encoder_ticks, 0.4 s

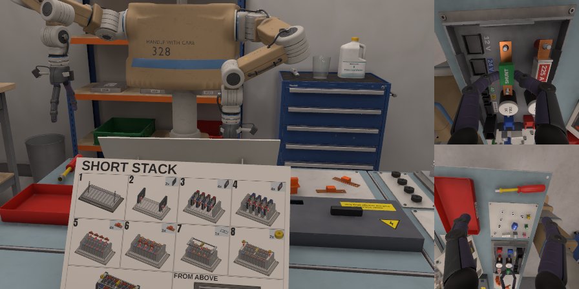R joints 124 46 -127 118 -69 15 -23, 345 -330 225, 0 0 -100, -100 0 0, 126, tips 0 -74 146, 0 74 147. L joints 84 26 -115 110 -65 -14 -8, 308 201 52, 0 -1 -100, 100 -1 0, 19, tips 0 18 145, 0 -17 146. Torso joints 626. Base. Camera 1538 267 537, -94 -8 -32, -9 100 1
3463,2575,598,3391,1259,2219,1781,126,0,-74,146,0,74,147,3006,2342,741,3303,1305,1884,1958,19,0,18,145,0,-17,146,626,0,0,2048

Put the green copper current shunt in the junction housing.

3463,2575,598,3390,1260,2219,1780,126,0,-74,146,0,74,147,3004,2340,741,3301,1306,1882,1958,0,0,18,144,0,-16,146,626,0,0,2048
